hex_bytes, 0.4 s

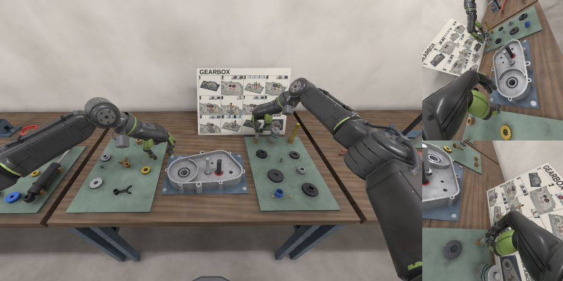R 201 456 556, 0 100 0, -87 0 49, 1, tips 16 34 124, 24 51 125, 7 50 126, -10 43 56, -22 42 51. L -169 430 389, 0 100 0, -86 0 -51, 34, tips 15 -22 124, 24 -71 125, 6 -71 125, -10 -40 66, -22 -39 59. Base. Head 0 43. Camera 536, 0 69 73, 100 0 0

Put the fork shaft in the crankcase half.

7FF7FE6D4800800800FFF8067DE80680881080D7FE81580B8027FD80F800800800800800800800800800A5F800800800800800800800800800800800800800800800800800800800800
